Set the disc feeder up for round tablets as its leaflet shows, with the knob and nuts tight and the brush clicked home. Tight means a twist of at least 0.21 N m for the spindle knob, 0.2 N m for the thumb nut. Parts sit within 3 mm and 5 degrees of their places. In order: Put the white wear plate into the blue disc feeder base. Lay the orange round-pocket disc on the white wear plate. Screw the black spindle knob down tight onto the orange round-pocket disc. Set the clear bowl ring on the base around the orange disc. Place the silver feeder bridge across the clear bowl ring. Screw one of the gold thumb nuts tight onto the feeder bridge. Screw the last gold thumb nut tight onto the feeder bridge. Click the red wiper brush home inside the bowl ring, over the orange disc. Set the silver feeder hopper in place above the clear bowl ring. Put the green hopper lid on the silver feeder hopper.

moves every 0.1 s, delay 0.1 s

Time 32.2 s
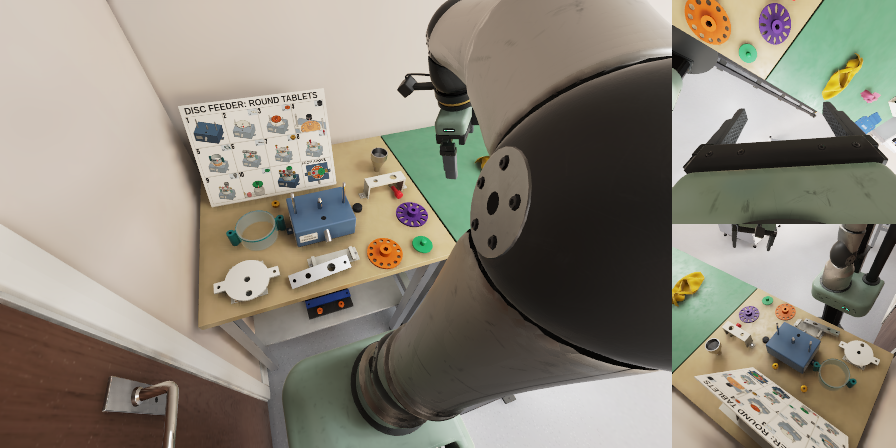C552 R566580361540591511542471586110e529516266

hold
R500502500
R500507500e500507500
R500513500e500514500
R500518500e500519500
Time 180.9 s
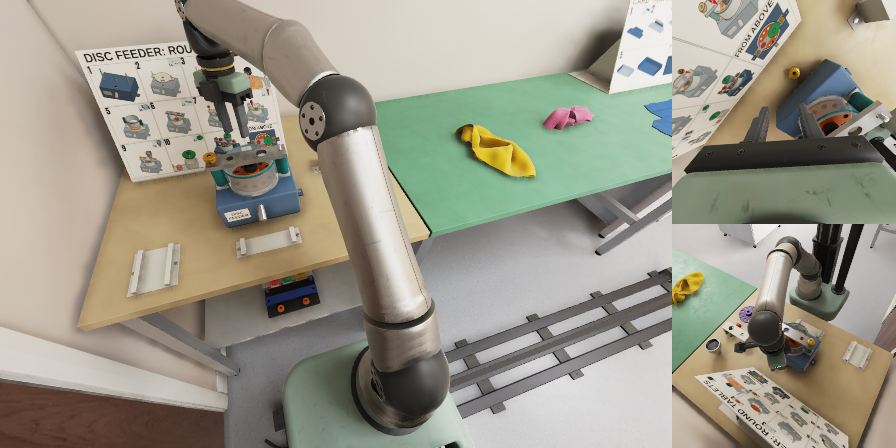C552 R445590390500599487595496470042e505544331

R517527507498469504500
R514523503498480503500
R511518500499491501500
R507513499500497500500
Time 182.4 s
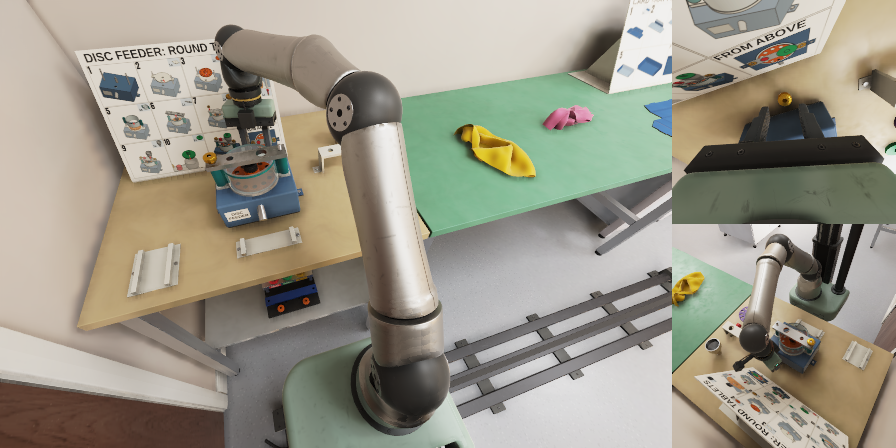C552 R453606391501599484600500503042e512543333

R501522496
R500521497
R500518498
R500513498
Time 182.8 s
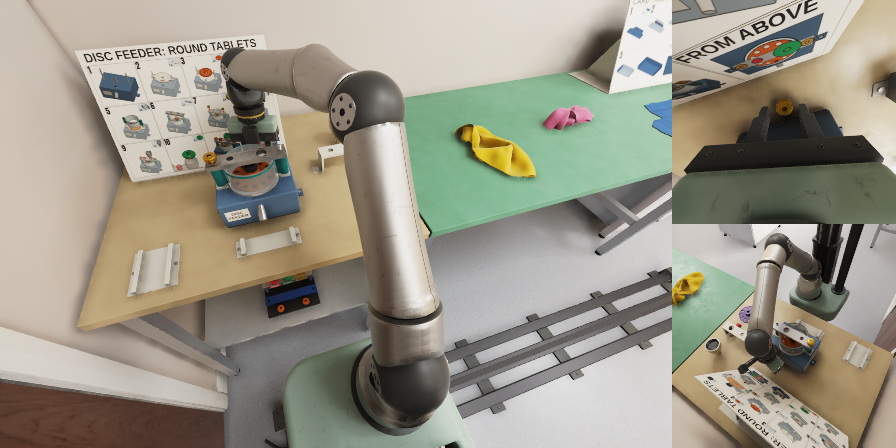C552 R453615390501599485600500503042e513543333

R500509498e504502503
R500505499
R500503500
hold
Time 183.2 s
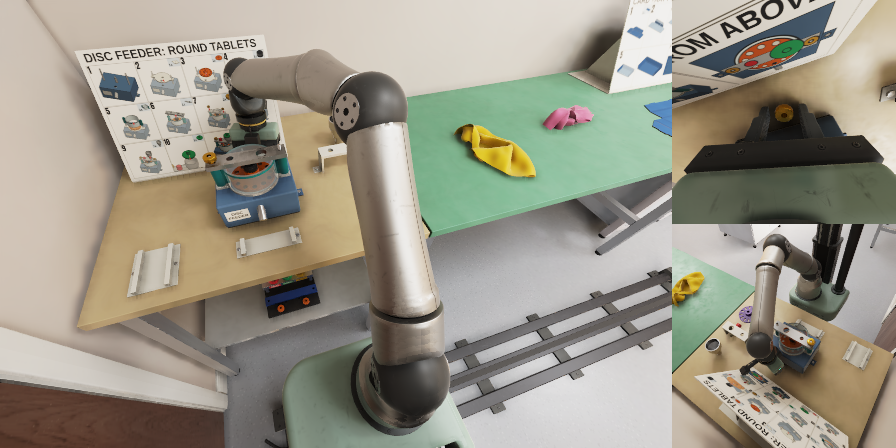C552 R453618390501599485600500503042e514544334

R500501500
R501500500500500501460
R500500500500500501460
R500500500500500500466
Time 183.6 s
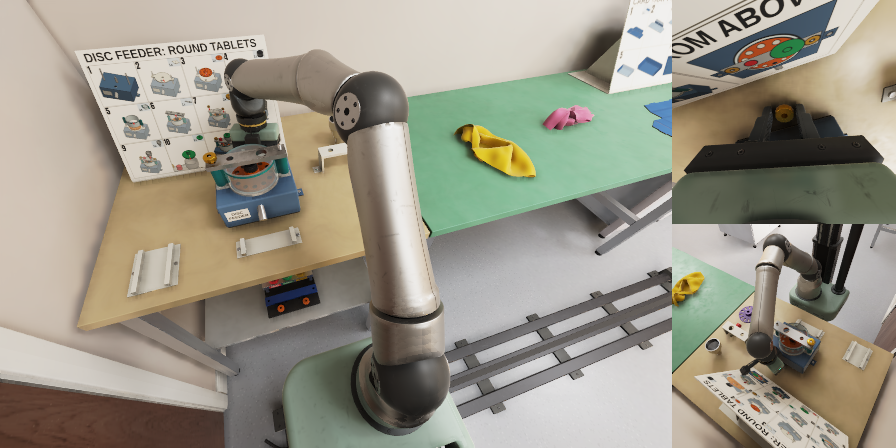C552 R453618390500599485600501503025e514544334

hold
hold
hold
R500493500
R500484500
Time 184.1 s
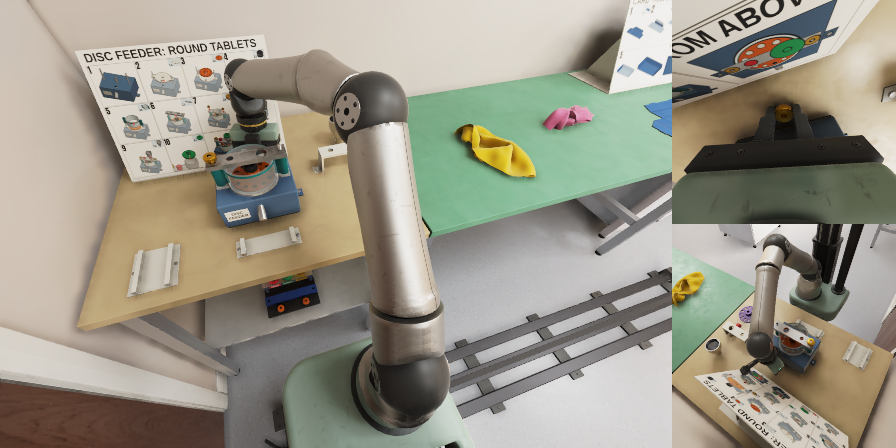C552 R453617390500599484600500503024e514544334

R499474500500498500500
R499467502500493500500
R501464503500480500500
R503466503500466500500
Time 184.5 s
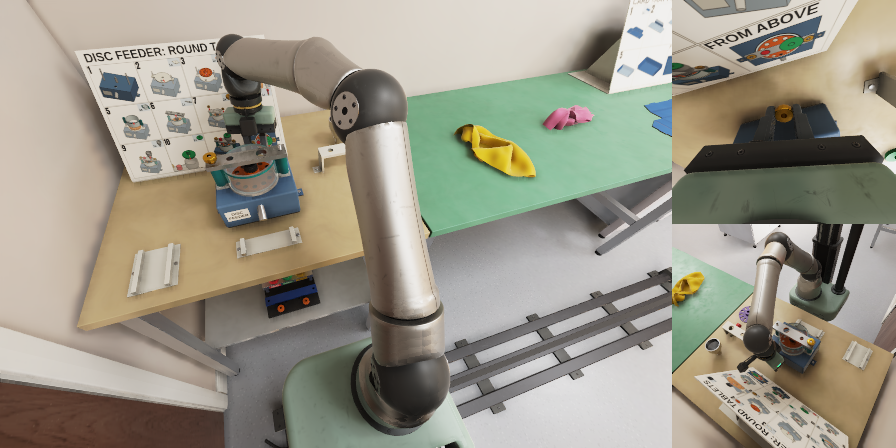C552 R453603390502599485598500518024e513543333

R503471502500458499500
R504475500500455499500
R505478498500453500500
R507479497500453500500e505496497
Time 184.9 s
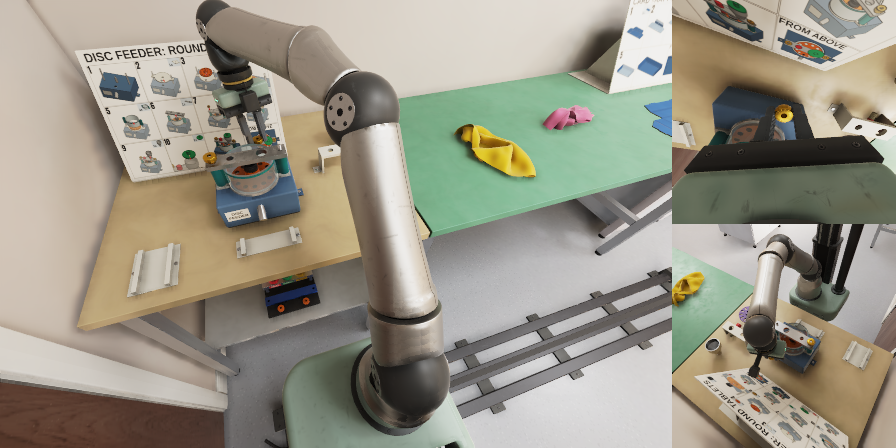C552 R455592390511599490565500576024e511543332

R508480496500454499500e508494496
R508482495500454499500
R508482493500453500500
R508484493500453500500
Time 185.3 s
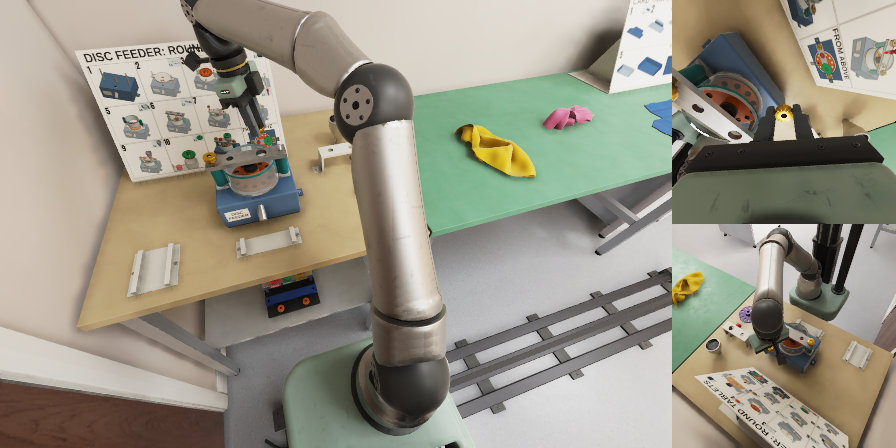C552 R458583388516599500500500600024e516539329

R508485491500454500500
R508485490500454500500e522487487
R510486488500454500500e525488487
R511487487499453500500
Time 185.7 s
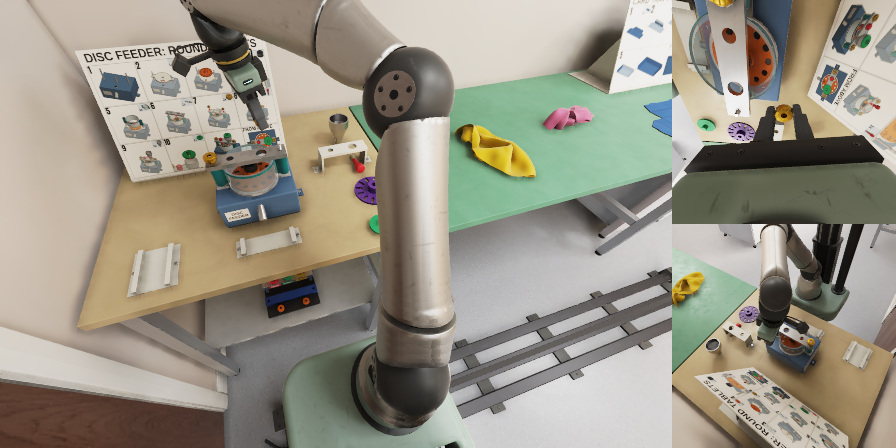C552 R462577384512599510435500576024e526533323

R511488484499453500500
R512489482500455500500
R515492479500461500500e530489479
R516496477500469500500e529491479
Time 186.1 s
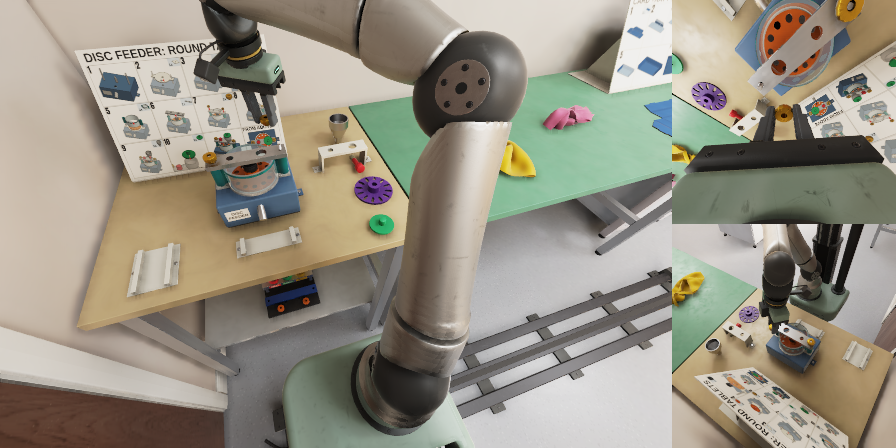C552 R468572376503599516402500519024e538527314

R513502481499482500500
R509507486499494500500
R504509494
R502506497500500500500
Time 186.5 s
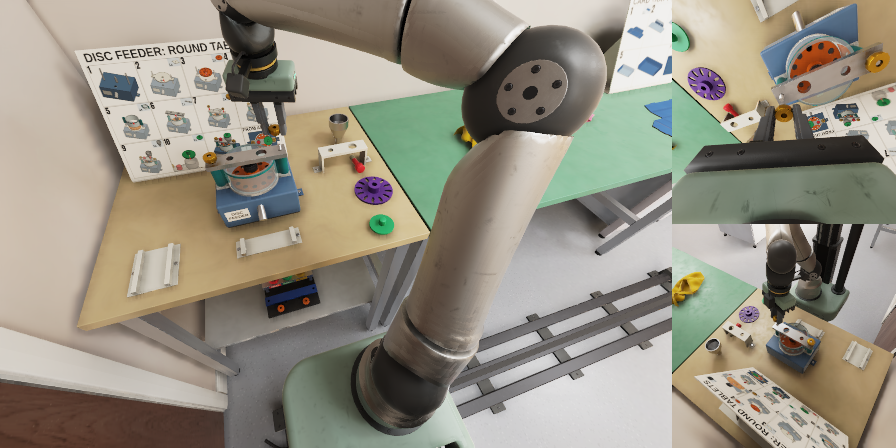C552 R472575370500599515400500503024e544525308

R500504500
R500503500
hold
hold
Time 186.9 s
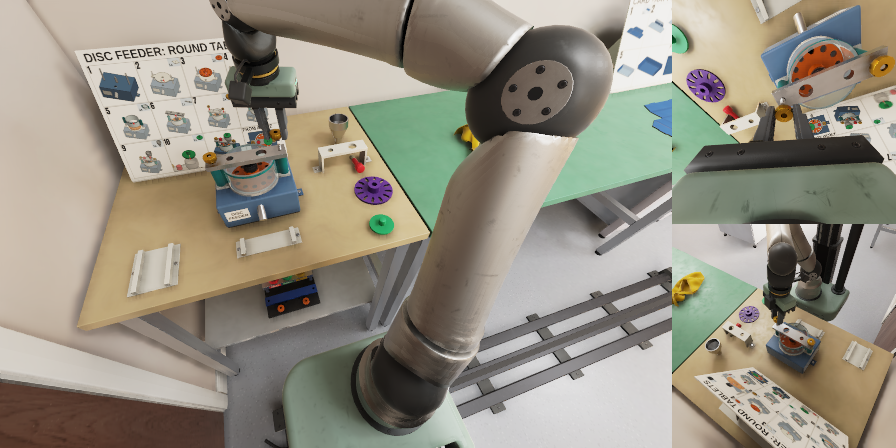C552 R472576369500599515400500503024e545525308

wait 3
R501502501
R502505501
R502507500
R501506500
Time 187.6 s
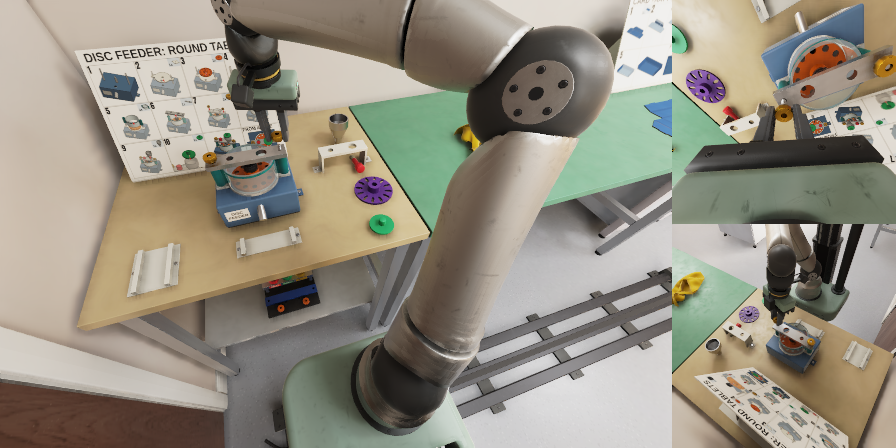C552 R473578370500599515400500503024e545525308

R500507500
R500508500
R500507500
R500505500
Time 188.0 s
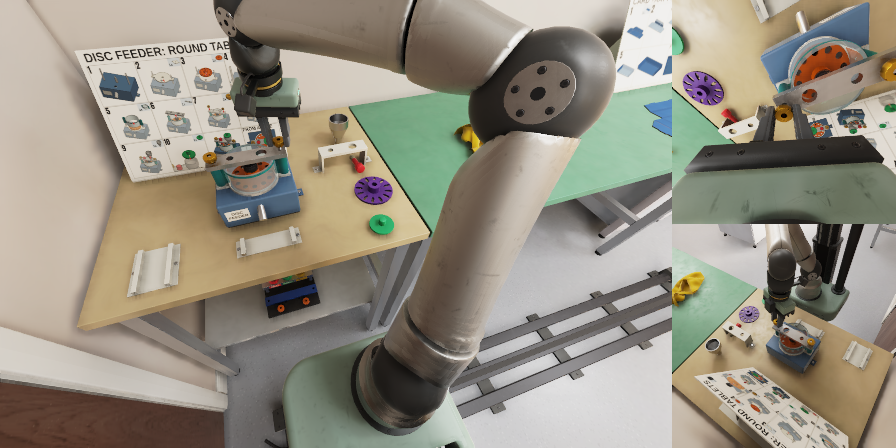C552 R472581370500599515400500503024e546525308

hold
R501501500
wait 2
R501501500500499499511
hold
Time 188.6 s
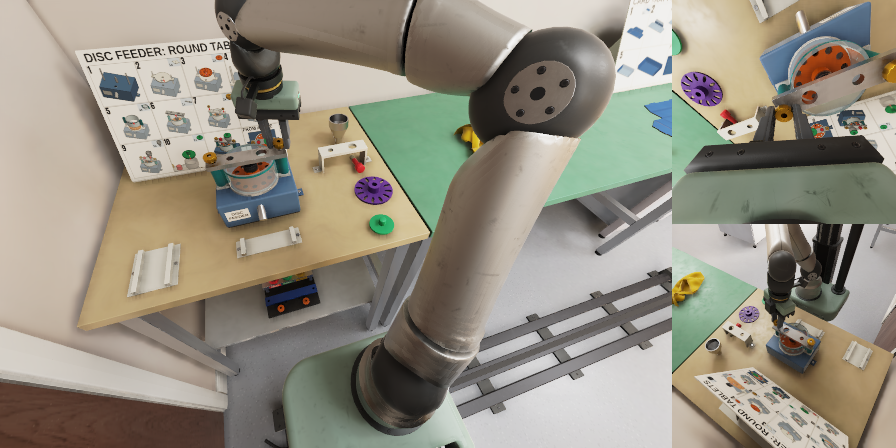C552 R472581370500599515400500502025e546526308

R500501500500500500500
hold
R499500500498497500500
R499499500493491500500
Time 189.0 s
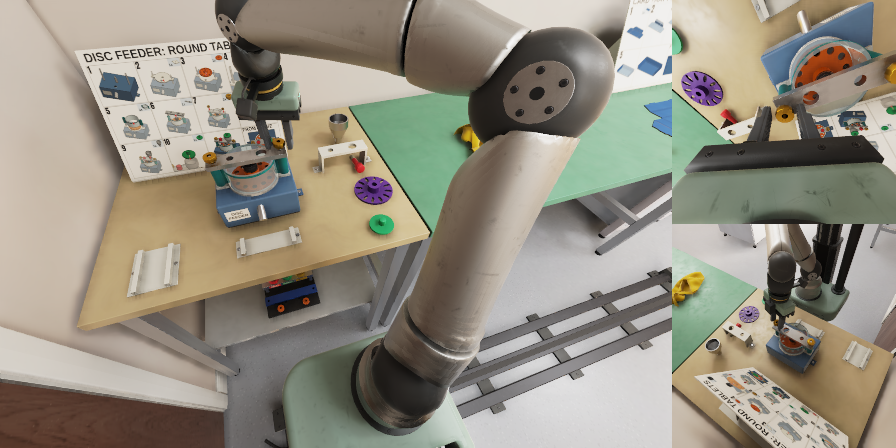C552 R473582370501599515400501501035e546526309

R500499500490487499500
R501500500490486499500
R500500499493490500500
R500500500496496500500
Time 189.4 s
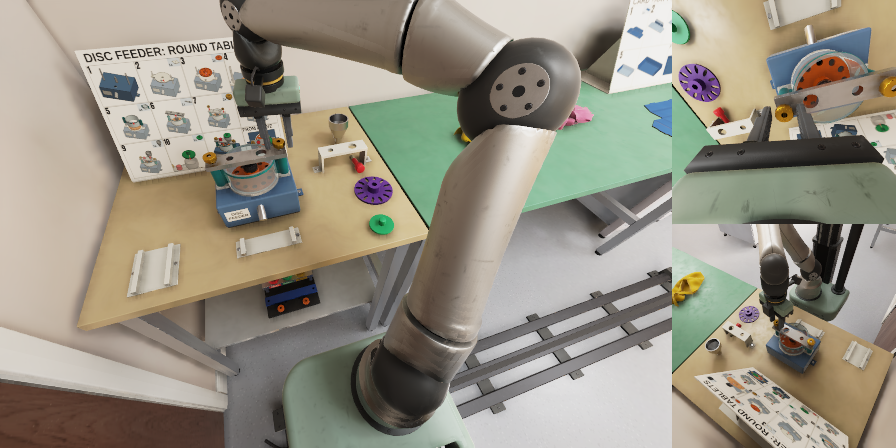C552 R472582370500600502401500483035e547531318

R500500499499499500465
hold
hold
hold
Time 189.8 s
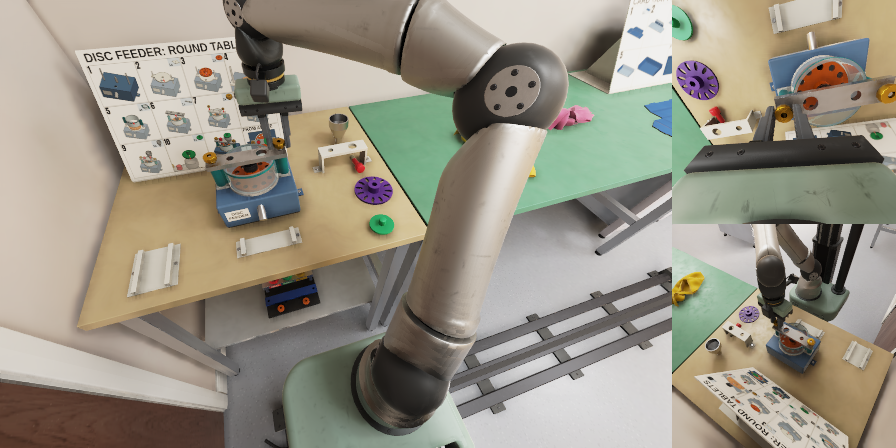C552 R472582369500600500402500481025e547531318

hold
R501501500
R501501500500512500500
R501501500500533500500
R501501500500548500500
R501501500500553499500
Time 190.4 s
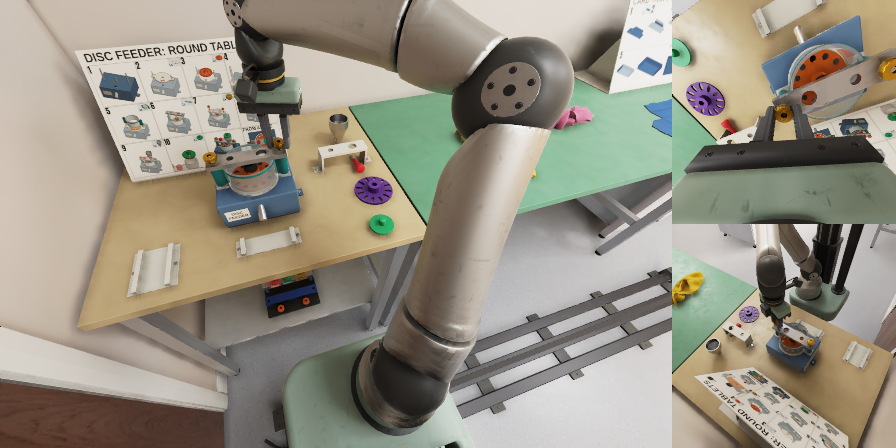C552 R472582370499600500403499523025e544528313

R501501500500553499500
R501501500500553500500e487492486
R501501500500553500500
R501501500500552500500
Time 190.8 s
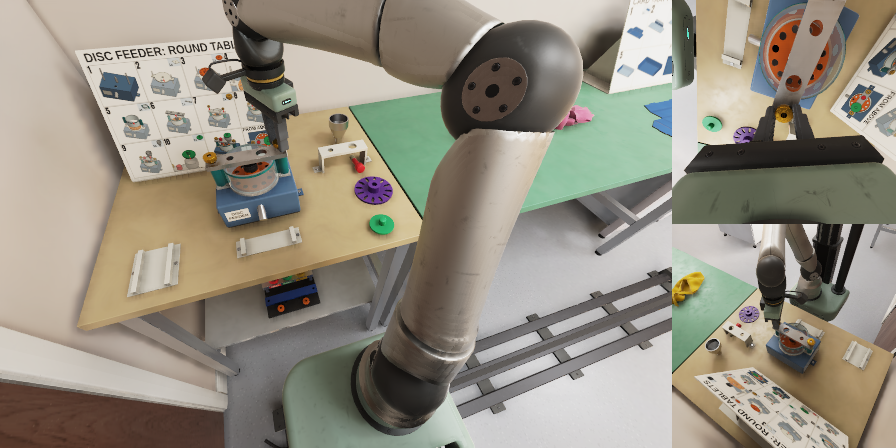C552 R472582369500600500449500586025e537524306

R501501500500552500500
R501501500500553500500
R501501500500553500500
R501501500500553500500
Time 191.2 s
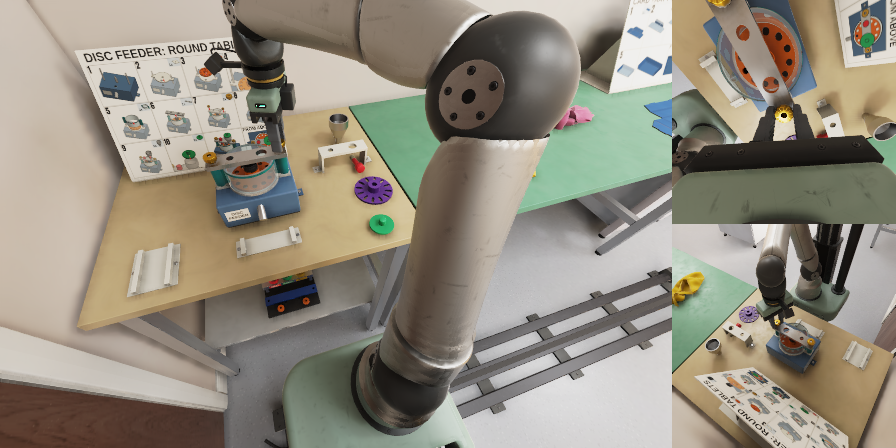C552 R472582370500600500535500594025e532521301

R501501500499553500500
R501501500499553500500e495499497
R501501500500552500500
R501501500500552500500
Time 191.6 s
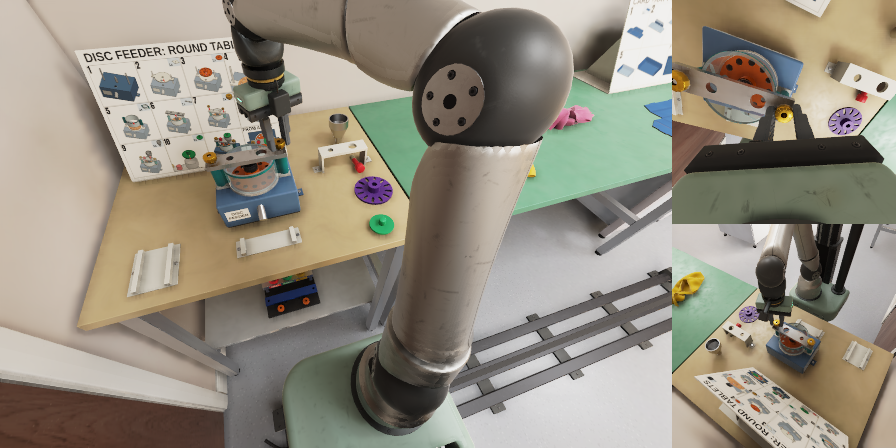C552 R472582370500600500592500540025e529521299

R501501500500553500500
R501501500500553500500
R501501500500552500500
R501501500500552500500
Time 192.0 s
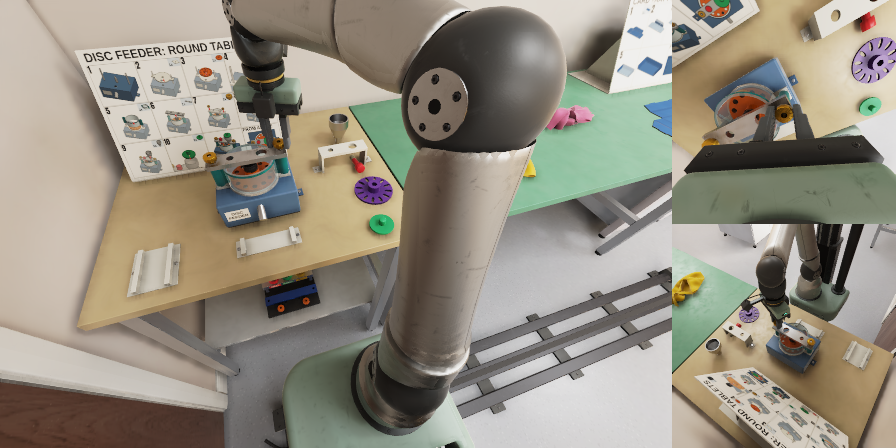C552 R472582370500600500596500471025e527520297

R501501500500552500500
R501501500500552500500
R500501500500552500500e500499499
R500501500500552500500
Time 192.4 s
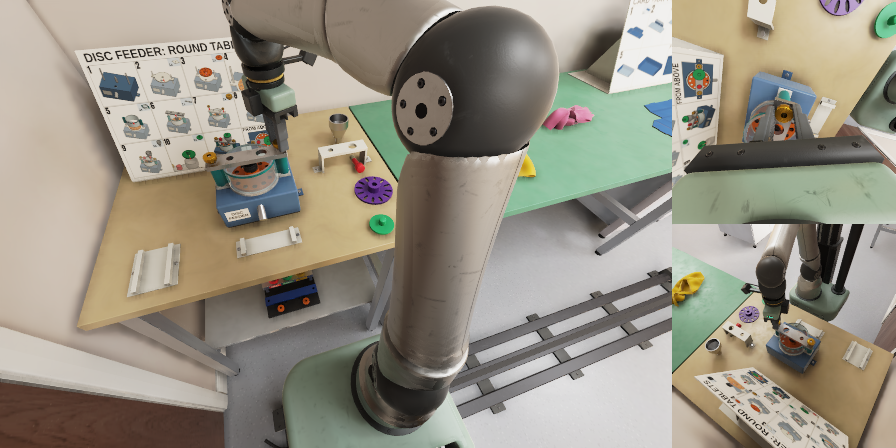C552 R472582370500600500547500412025e525520296

R500501500500553500500
R500501500500552500500
R500500500500540500500
R500500500500519500500
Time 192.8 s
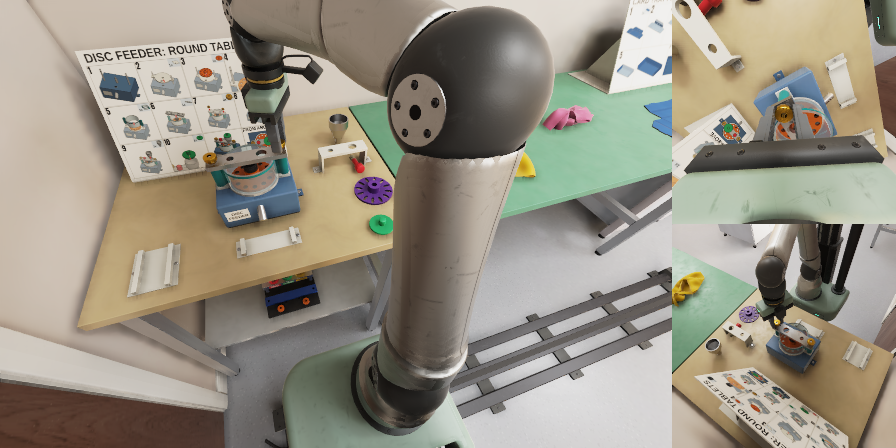C552 R472582370500600500476500403025e524520296

hold
hold
R500500500500500500511
hold
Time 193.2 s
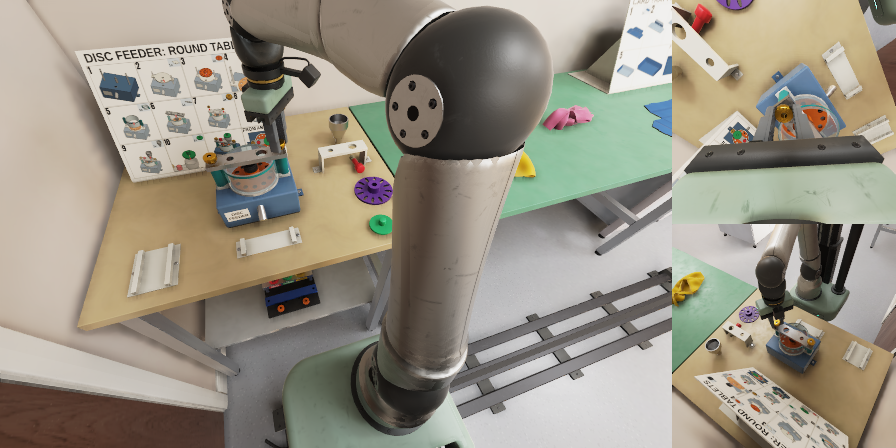C552 R472582370500600500472500404029e524520296

hold
hold
R500500500500496500500
R500500500500478500500
